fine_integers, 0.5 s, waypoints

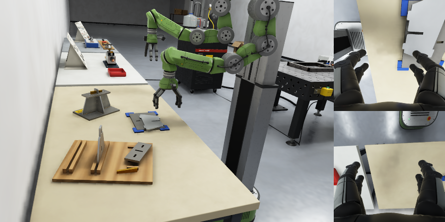R 444 -391 236, 0 0 -100, 0 100 0, 126, tips 18 -74 147, 18 74 147, -18 74 147, -18 -74 147. L 472 88 76, -1 0 -100, 100 -2 -1, 104, tips 18 60 147, 18 -60 147, -18 -60 146, -18 60 147. Base. Camera 892 1270 539, -31 -88 -37, -95 31 8
44383,-39114,23628,-2,-31406,-8,12610,1842,-7384,14667,1842,7365,14673,-1842,7365,14673,-1842,-7365,14673,47218,8781,7600,-22325,-21979,168,10408,1845,5995,14658,1842,-6012,14659,-1842,-5951,14640,-1842,5976,14673,0,0,0

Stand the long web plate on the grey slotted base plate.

44410,-39111,23608,-2,-31394,-2,12610,1842,-7381,14669,1842,7362,14675,-1842,7362,14675,-1842,-7362,14675,56519,14511,5231,-22581,-21811,-49,10427,1844,6014,14654,1842,-6020,14626,-1842,-5987,14634,-1842,6026,14606,-13,-7,-1
